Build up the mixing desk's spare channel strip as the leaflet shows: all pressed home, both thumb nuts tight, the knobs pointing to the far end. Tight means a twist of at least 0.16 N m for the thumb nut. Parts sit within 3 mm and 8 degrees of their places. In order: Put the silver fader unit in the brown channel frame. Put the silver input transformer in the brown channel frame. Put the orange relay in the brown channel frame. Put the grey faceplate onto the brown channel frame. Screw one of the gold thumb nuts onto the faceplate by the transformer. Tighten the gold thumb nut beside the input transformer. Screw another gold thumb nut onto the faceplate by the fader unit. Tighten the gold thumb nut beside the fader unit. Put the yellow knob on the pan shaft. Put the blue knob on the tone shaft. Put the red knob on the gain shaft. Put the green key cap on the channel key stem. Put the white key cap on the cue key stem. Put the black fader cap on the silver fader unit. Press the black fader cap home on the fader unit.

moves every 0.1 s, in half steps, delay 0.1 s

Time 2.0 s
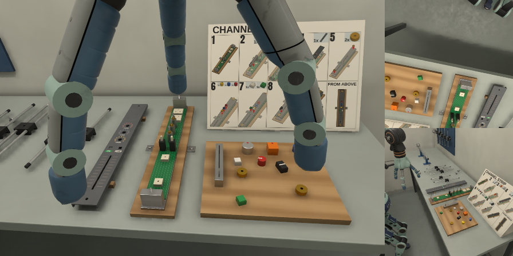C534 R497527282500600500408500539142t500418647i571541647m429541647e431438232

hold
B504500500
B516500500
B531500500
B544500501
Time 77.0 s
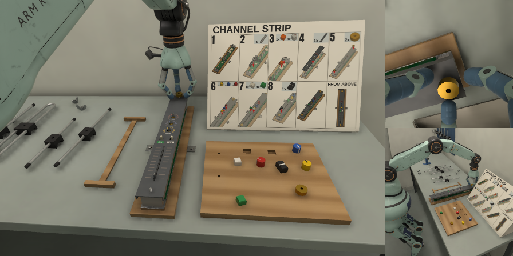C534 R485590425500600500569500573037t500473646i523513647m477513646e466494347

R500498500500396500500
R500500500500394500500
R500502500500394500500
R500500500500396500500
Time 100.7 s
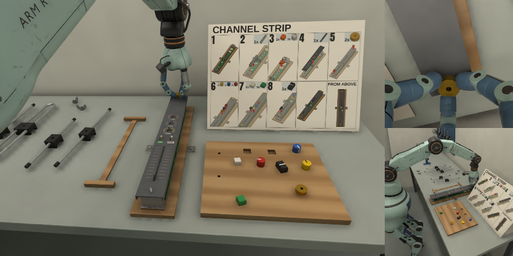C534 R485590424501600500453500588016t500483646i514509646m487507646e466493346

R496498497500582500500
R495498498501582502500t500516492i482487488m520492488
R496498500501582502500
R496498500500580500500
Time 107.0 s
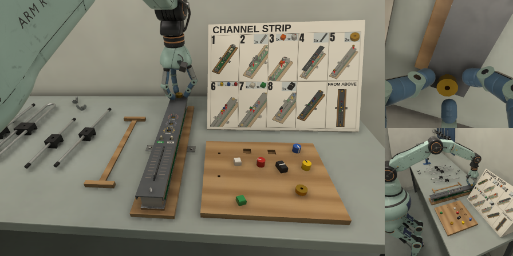C534 R485590424500600500400500509034t500475647i521512647m479513647e466493346

R500500500499466498500
R500500500500488500500
R500500500500498500500
hold
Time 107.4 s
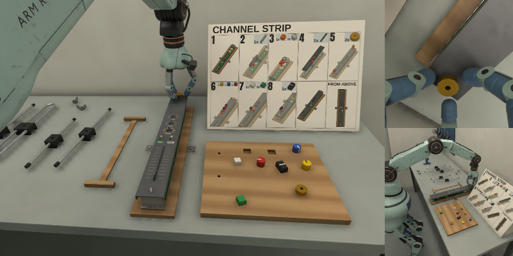C534 R485590424500600500400500493034t500475647i521512647m479513647e466493346

Rt500505500i495497500m504497500
hold
Rt500505500i495497500m504497500
Rt500505500i495497500m504497500
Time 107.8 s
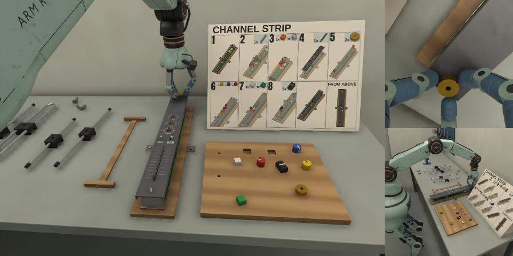C534 R485590424500600500400500493026t500479647i518510647m482511647e466493346

Rt500505500i495497500m504498500
Rt500501500i495497500m505498500
Ri499500499m505498500
Rt500505498i494497497m504498498
Rt500512495i486492492m511494493
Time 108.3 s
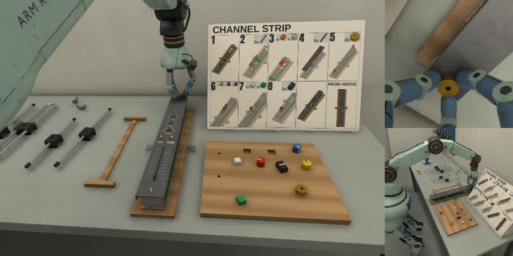C534 R485590424500600500400500493018t500482647i515509647m486508647e466493346

Rt500515493i483490490m514492491
Rt500513494i484490491
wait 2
R498498501500520500500i484492491
R498498501500542500500
R498500501500560500500
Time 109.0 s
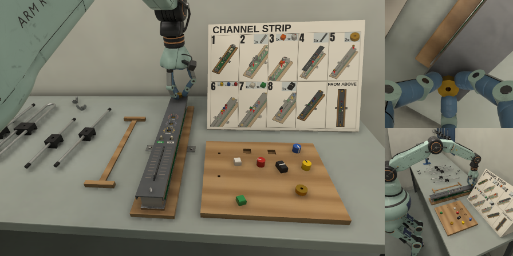C534 R485590424500600500400500503017t500483647i514507647m486508646e466493346

R498500501500574500500t500514493i482491490m515490491
R498500501500578500500t500516492i480490488m517489489
R498500501500578500500t500517491i478489487m519488488
R498500501500578500500
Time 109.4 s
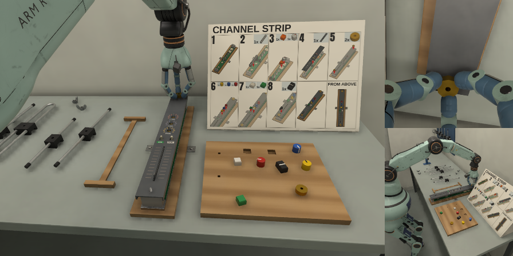C534 R485590424500600500416500555016t500483647i514507647m486508646e466494346

R498500501500578500500
R500500500500578500500i479490488
R500500500500578500500
R500498500500580500500
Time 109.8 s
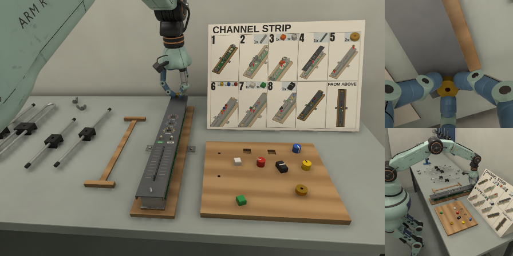C534 R485590424500600500461501592016t500484646i513507646m486508646e466494347

R500498500500580500500
R500498500502578499500
R500498500502578499500
R500498500500580500500
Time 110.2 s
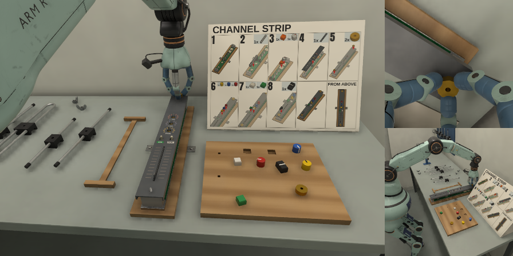C534 R485590424501600500519500598016t500484646i513507647m486508646e466493346

R500500500501580502500
R500500500500580500500
R500498500500580500500
R498500501500580500500
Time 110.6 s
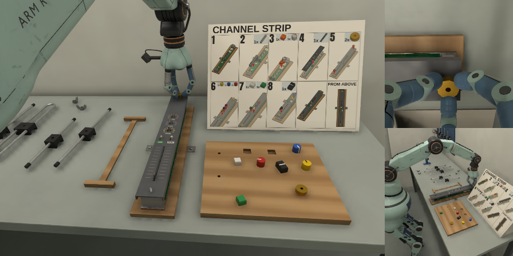C534 R485590424500600500566500576016t500484646i513507647m486508646e466494346

R498500501500580500500
R499498498500580500500
R499498498500578500500
R500500500500578500500t500516492i479490487m519487487
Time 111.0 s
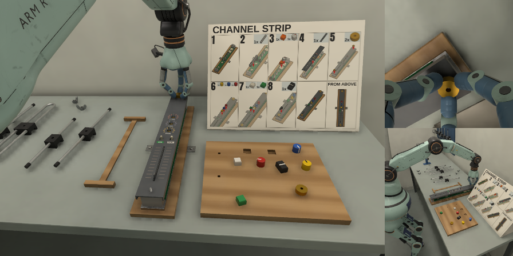C534 R485590424500600500598500518016t500484646i514507647m486508646e466494346

R498500501500578500500
R497498499500580500500
R497498499500580500500
R499498498500580500500
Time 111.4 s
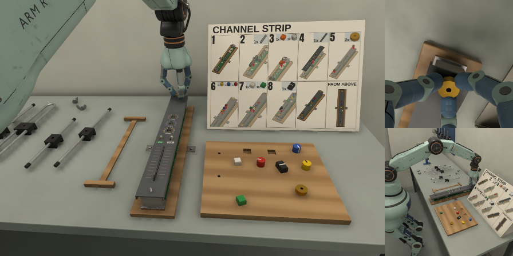C534 R485590425500600500592500460016t500484646i513508647m486508646e466494346

R499498498500580500500
R497498499500580500500
R496498497500576500500
R496498497500566500500
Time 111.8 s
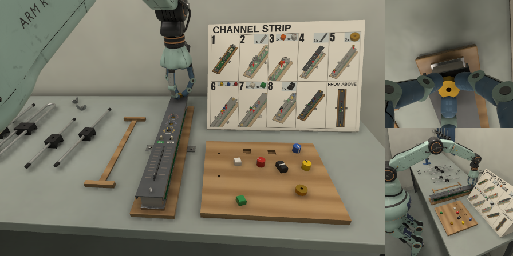C534 R485590425500600500559500419016t500484646i513508647m486508646e466494346

R497498499500552500500
R497498499500530500500
hold
hold
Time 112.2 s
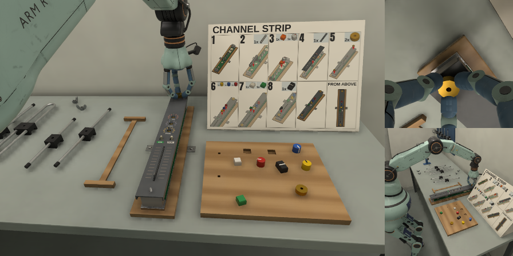C534 R485590424500600500525500403016t500484646i514508647m486508646e466494346

Rt500512495i483493491m515489491
Rt500504498i494497497m505496497
Rt500499500i501500500m499501500
Rt500497500i502501500m497502500
R497500499t500496500i504502500m496502500
Rt500492500i507505499m493504500
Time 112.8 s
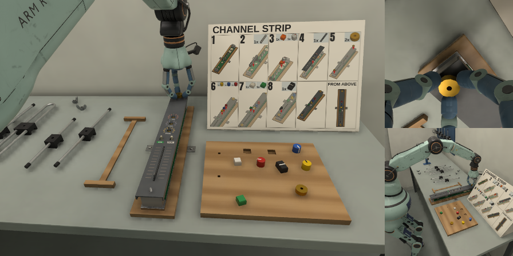C534 R485590424500600500524500403022t500481647i517509648m484510646e466493346

Rt500494500i507505499m495503500
Ri504503499
Ri501500500
Ri499499500
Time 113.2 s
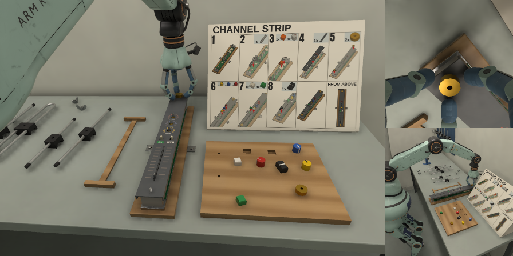C534 R485590424500600500524500403035t500475647i523513646m479513646e466493346

R500500500500496500500
R500502500500476500500
R500502500500450500500
R500500500500426500500
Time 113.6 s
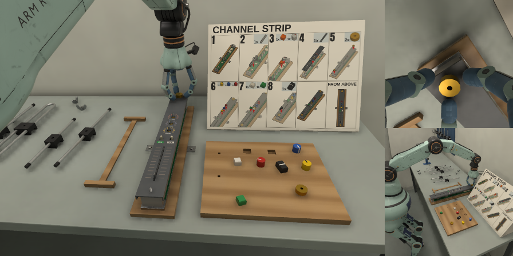C534 R485590424500600500536500407034t500475647i522512646m478513646e466493346

R498498501500408500500
R498500501500402500500
R501500502500400500500
R503500501500400500500
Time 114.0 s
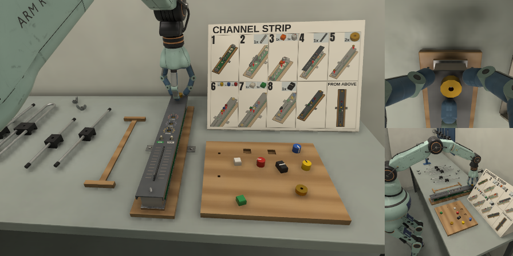C534 R484590425500600500591500459034t500475647i522512646m478513646e466494346

R502500499500402500500
R500500500500400500500
R500500500500402500500
R500500500498400501500
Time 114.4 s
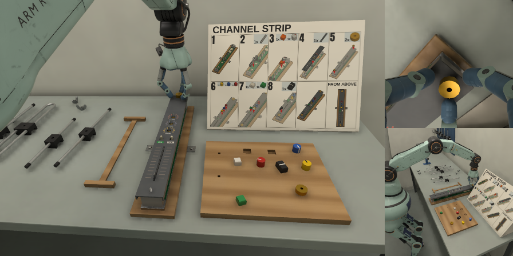C534 R485590424500600500595500531034t500475647i522512646m478513646e466493346

R500500500498402501500
R500500500500400500500
R500500500500400500500
R500500500500402500500
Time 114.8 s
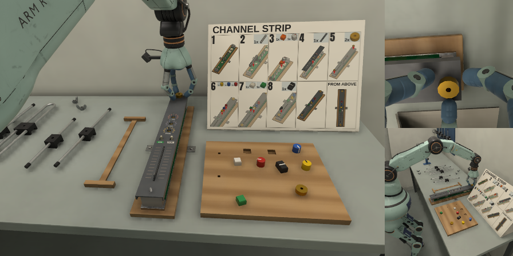C534 R485590424500600500549500587034t500475647i522512646m478513646e466494346

R500502500500400500500
R500500500500402500500
R500500500500402500500
R500500500500402500500
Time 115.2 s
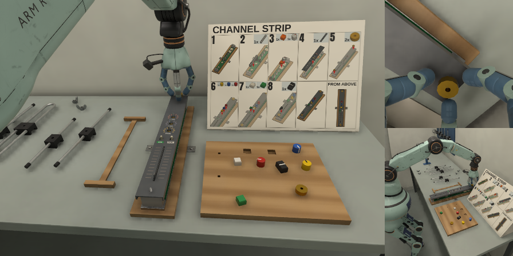C534 R485590424500600500477500597034t500475647i522512646m478513646e466493346

R500500500500402500500
R500500500500400500500
R500498500500400500500
R500498500500402500500
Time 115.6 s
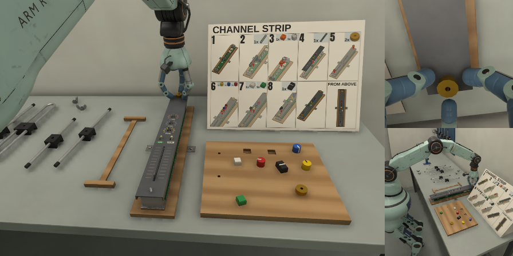C534 R485590424500600500417500556034t500475647i522512646m478513646e466493346

R500500500500402500500
R499502498499418498500
R500500500499436498500
R498500501500464500500
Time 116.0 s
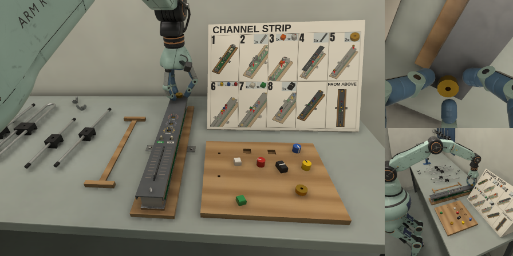C534 R485590424500600500400500498034t500475647i522512646m478513646e466494346

R500500500500488500500
hold
hold
Rt500505500i496498500m504498500
hold
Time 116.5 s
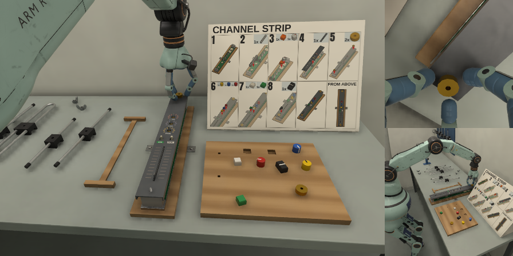C534 R485590424500600500400500493034t500475647i522512646m478513646e466494346

Rt500505500i496498500m504498500
Rt500505500i496498500m504497500
Rt500505500i496498500m504497500
Rt500505500i496498500m504497500
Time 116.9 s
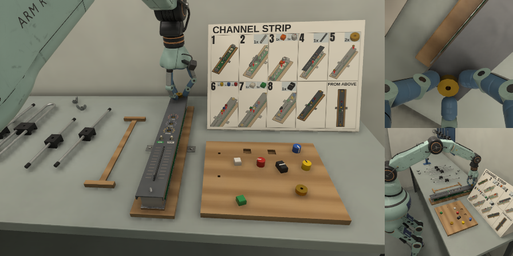C534 R485590424500600500400500493022t500481647i517510647m483510646e466494346

Rt500500499i496498500m504498500
Rt500505498i495497498m505497498
Rt500515493i483490490m516490490
Rt500525487i474484481m526485481
Rt500527484i471483477m529483477
Ri472482478m528483478
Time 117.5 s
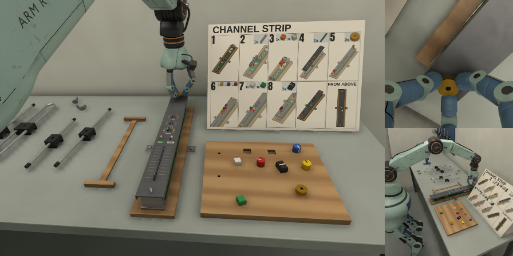C534 R485590424500600500400500493015t500484646i513509646m488508646e466494346

Rt500525485i473482479
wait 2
R497500499501520502500
R497500499501542502500
R497500499500560500500i473482479m526482479
R497500499500574500500
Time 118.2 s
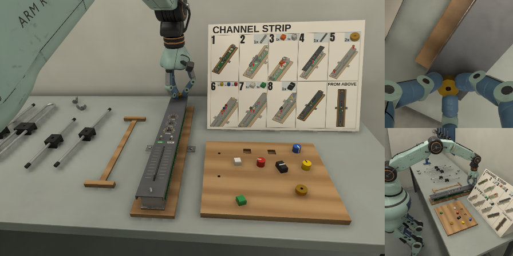C534 R485590424500600500401500514015t500484646i513508646m488509645e466493346

R497500499500578500500
R500500500498580501500
R497500499498580501500
R497500499500580500500
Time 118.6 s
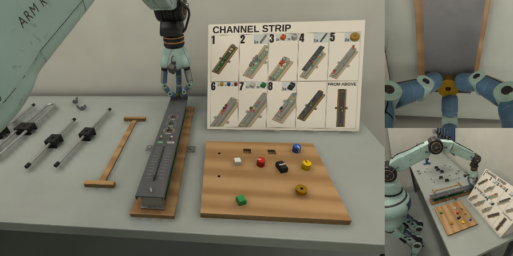C534 R485590424500600500425500566015t500484646i513508646m488508645e466494347

R497500499500580500500
R497500499501580502500
R497500499501578502500i474482479m526481479
R497500499500580500500
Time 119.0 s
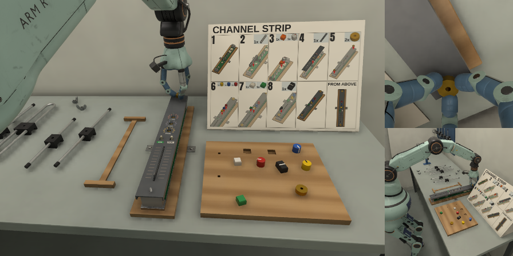C534 R485590424500600500468500595015t500484646i513508646m488508646e466494346

R497500499500582500500
R497498499500580500500
R497498499500580500500
R497498499500580500500
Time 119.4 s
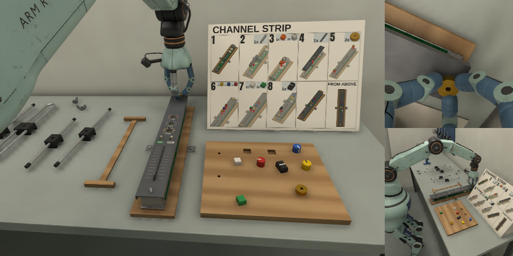C534 R485590424500600500534500594015t500484646i513508646m487508646e466494346

R497498499500580500500
R497498499500578500500i475481479m526480478
R497498499500580500500
R497498499502580499500
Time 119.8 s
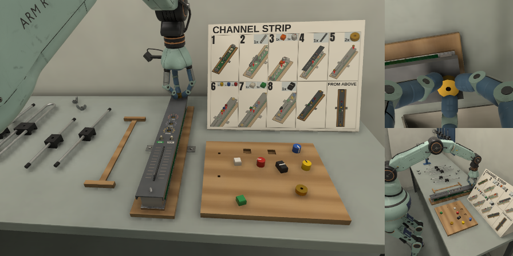C534 R485590424500600499576500565015t500484646i513508646m487508646e466494347

R496498500502580499500
R496498500500580500500
R497498499500582500500
R498498501500580500500
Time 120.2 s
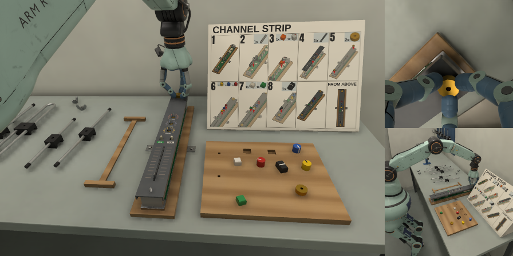C534 R485590424500600500599500511015t500484646i513508646m488508646e466494346

R497498502500580500500m525480479
R497498502500580500500
R497498502502580499500
R497498502502580499500
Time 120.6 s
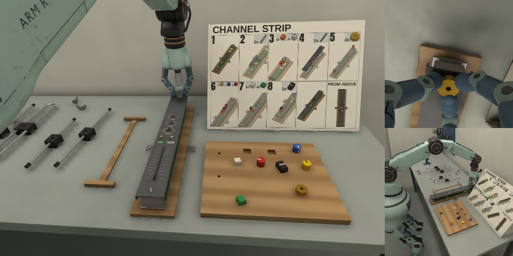C534 R485590424500600499585500447015t500484646i513508646m487508646e466494346

R497498502500580500500
R497498502500578500500
R498498501500568500500
R498498501500552500500
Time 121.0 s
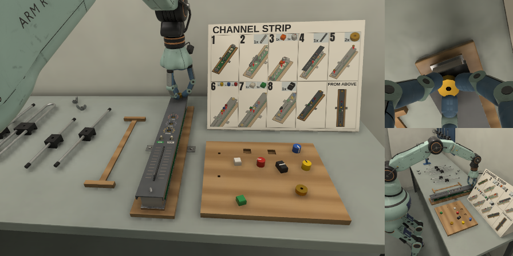C534 R485590424500600500542500409015t500484646i513508646m488508646e466493346

R498498501500530500500
hold
hold
Ri475481480m524479480
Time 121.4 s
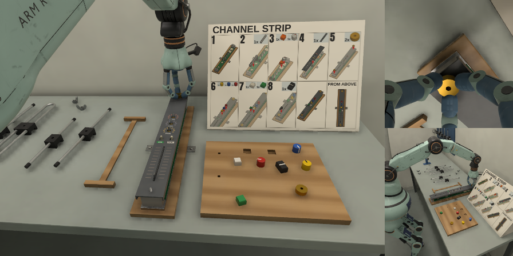C534 R485590424500600500524500403015t500484646i513508646m488508646e466493346

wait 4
Rt500521488i479485485m521485484
Rt500508496i492493495m508493495
Rt500499500i501500500m499500500
Rt500497500i502501500m497501500
Rt500495500i503502500m496502500
Rt500492500i506503500m493503500
Rt500494500i507503500m493503501
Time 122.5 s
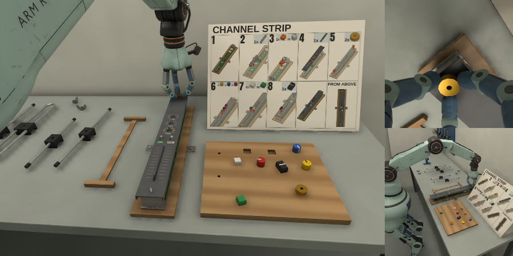C534 R485590424500600500524500403024t500479647i517510646m484510646e466493346

R500500500t500497500i504502500m495502501
hold
hold
R500500500500498500500
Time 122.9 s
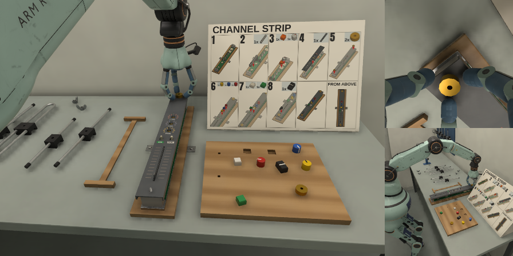C534 R485590424500600500524500403034t500475647i522513646m479512647e466493346

R500500500500478500500
R500500500500452500500
R502500499500428500500
R502500499500410500500
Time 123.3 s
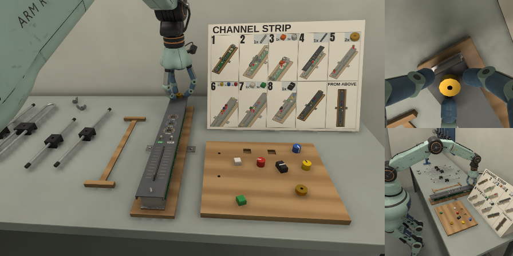C534 R485590424500600500554500416034t500475647i522513646m479512647e466493346

R500500500500404500500
R500500500500402500500
R500500500500400500500
R500500500500398500500
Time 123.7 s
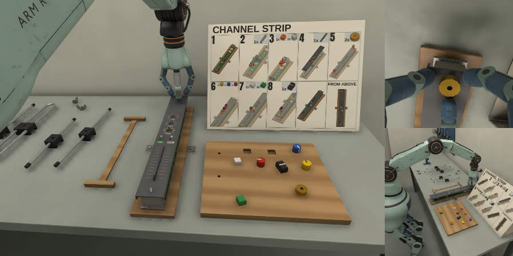C534 R485590424500600500593500464034t500475647i522513646m479512647e466493346

R498500501500400500500
R498502501500402500500
R500500500500402500500
R502500499500400500500
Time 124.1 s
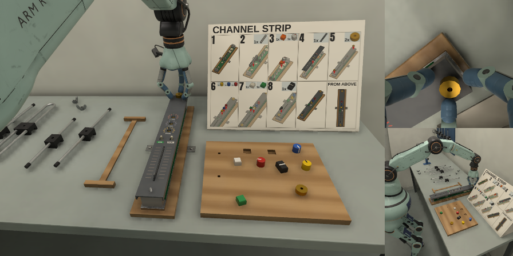C534 R485590424500600500589500546034t500475647i522513646m479512647e466493346

R503500501500402500500
R500500500500402500500
R498500501500400500500
R498500501500400500500
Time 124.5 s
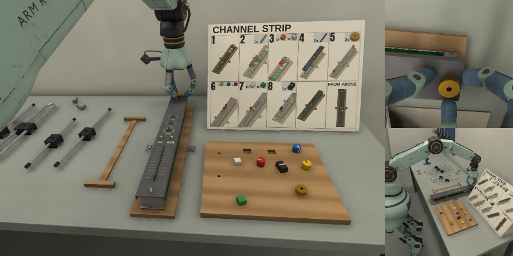C534 R485590424500600500534500594034t500475647i522513646m479512647e466493346

R500500500498400501500
R500500500500400500500
R500500500500402500500
R500500500500402500500
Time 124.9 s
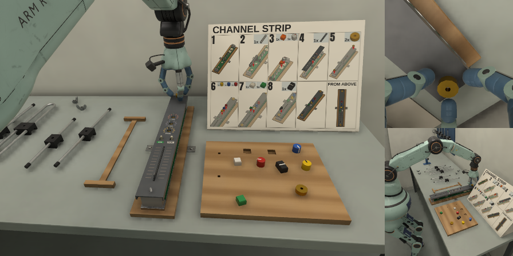C534 R485590424500600500461500592034t500475647i522513646m479512647e466493346

R500500500500402500500
R500502500500402500500
R500500500500402500500
R500500500500402500500
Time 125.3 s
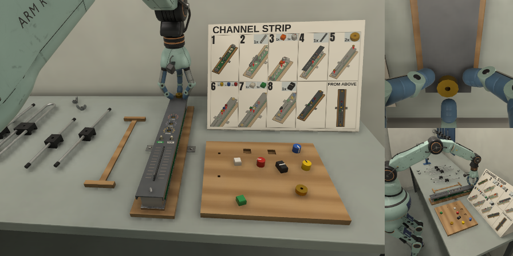C534 R485590424500600500409500541034t500475647i522513646m479512647e466494346

R500500500500416500500
R500500500500434500500
R500500500500460500500
hold
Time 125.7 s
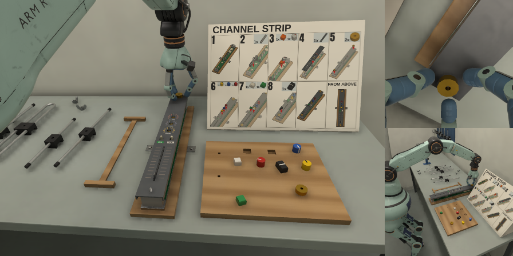C534 R485590424499600500400499495034t500475647i522513646m479512647e466494346

hold
Rt500505500i496498500m504497500
Rm505497500
Rt500505500i496498500
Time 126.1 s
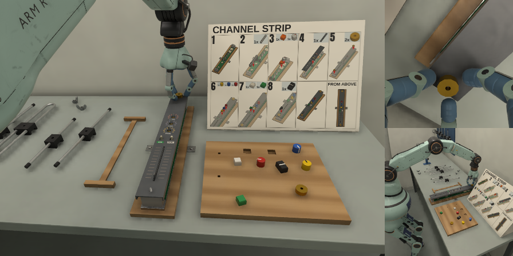C534 R485590424499600500400499493028t500478647i519511646m481511647e466494346

Rt500505500i496498500m505497500
Rt500505500i496498500m505497500
Rt500503500i496498500m505497500
Rt500500499i496497500m501500499
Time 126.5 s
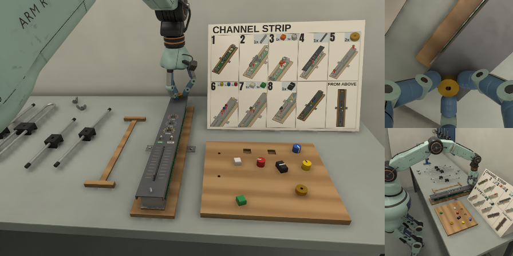C534 R485590424500600500400500493020t500482647i515509647m485508648e466494346

Ri498499500
Rt500511495i490494494m513493493
Rt500520491i481489487m523487486
Rt500521490i479488486m524486485
hold
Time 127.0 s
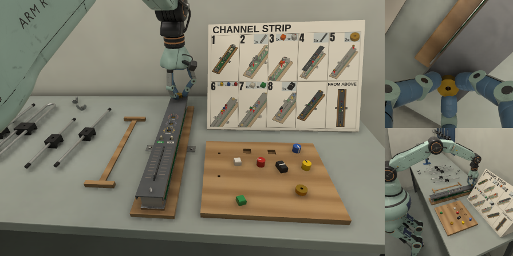C534 R485590424499600500400499493016t500483646i514508646m487508646e466494346

Rm522485486
Rt500519491
hold
R500500500500502500500
R500500500500518500500
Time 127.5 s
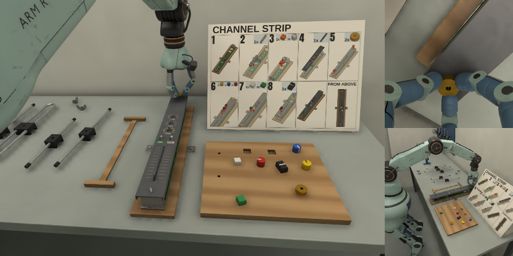C534 R485590424500600500400500493016t500484647i513509646m487508647e466494346

R499500498500538500500
R499500498500558500500
R499500498500572500500t500520489i479486485m523484483
R499500498500578500500t500522487i476485482m526482480
